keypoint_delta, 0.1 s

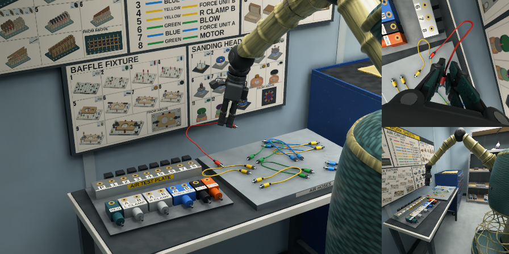R 107 756 1743, -21 98 2, 12 1 99, 13. Base. Camera 931, -1 41 91, 100 2 0

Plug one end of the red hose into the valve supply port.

R527463501476493506469493482
